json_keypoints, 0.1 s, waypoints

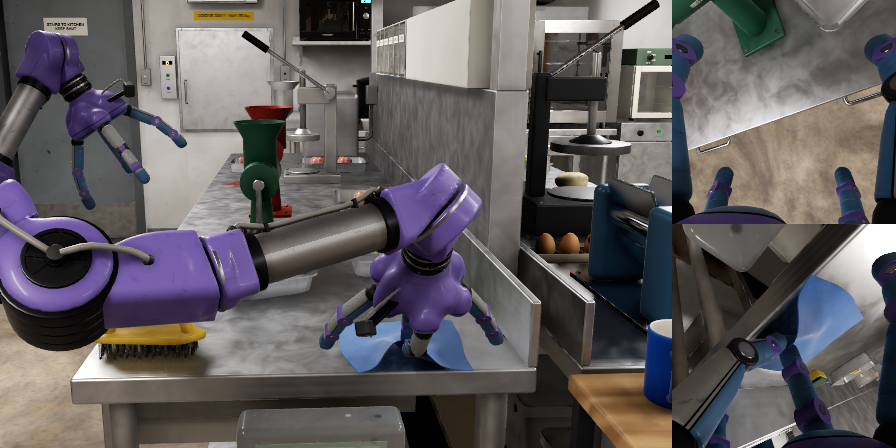R 645 -565 929, 38 44 -81, 54 61 58, 0, tips 0 -10 182, 115 0 177, 0 6 182, -122 0 175. L 629 153 1091, 46 -23 -85, -37 -93 5, 195, tips 0 110 179, 110 0 179, 0 -110 179, -110 0 179. Camera -88 -1166 1308, 68 70 -22, 71 -70 0
{"right": {"points": [599.0, -617.7, 1026.6, 639.4, -571.5, 923.0, 650.3, -559.3, 934.6], "thumb": [0.0, -9.8, 181.5], "index": [115.5, 0.0, 177.0], "middle": [0.2, 6.3, 182.2], "ring": [-122.3, 0.0, 174.7]}, "left": {"points": [573.6, 180.7, 1193.9, 589.6, 52.8, 1097.0, 669.1, 252.7, 1085.8], "thumb": [0.0, 109.7, 178.8], "index": [109.8, 0.0, 178.8], "middle": [0.1, -109.8, 178.8], "ring": [-109.8, 0.0, 178.8]}}

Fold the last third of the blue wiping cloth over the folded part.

{"right": {"points": [587.8, -629.3, 1013.1, 632.7, -577.7, 914.0, 643.1, -566.1, 926.8], "thumb": [0.0, 6.3, 172.4], "index": [116.6, 0.0, 176.8], "middle": [-0.5, -15.2, 171.1], "ring": [-122.0, 0.0, 174.9]}, "left": {"points": [573.4, 180.2, 1194.1, 589.6, 52.6, 1097.0, 668.8, 252.6, 1086.1]}}
